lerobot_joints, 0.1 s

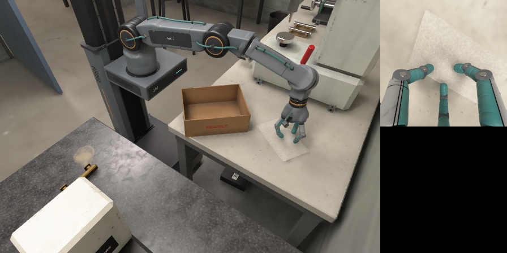R joints -8 76 34 -28 75 -157, 785 76 23, 14 -8 -99, -83 54 -16, 47, tips 0 -31 147, 27 16 147, -27 16 147. Torso joints 496. Camera 866 -655 771, -43 53 -73, 80 60 -3
{"j1.pos": -8.0, "j2.pos": 75.7, "j3.pos": 33.5, "j4.pos": -27.6, "j5.pos": 75.1, "j6.pos": -157.2, "grip.pos": 33, "thumb_x.pos": 0.0, "thumb_y.pos": -31.0, "thumb_z.pos": 146.7, "index_x.pos": 27.5, "index_y.pos": 15.9, "index_z.pos": 146.8, "middle_x.pos": -27.1, "middle_y.pos": 16.0, "middle_z.pos": 146.6, "t1.pos": 495.9}

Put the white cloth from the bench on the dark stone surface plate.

{"j1.pos": -8.0, "j2.pos": 76.2, "j3.pos": 33.5, "j4.pos": -27.4, "j5.pos": 74.6, "j6.pos": -157.0, "grip.pos": 33, "thumb_x.pos": 0.0, "thumb_y.pos": -30.6, "thumb_z.pos": 146.9, "index_x.pos": 27.2, "index_y.pos": 15.6, "index_z.pos": 146.7, "middle_x.pos": -27.2, "middle_y.pos": 16.2, "middle_z.pos": 146.9, "t1.pos": 495.9}
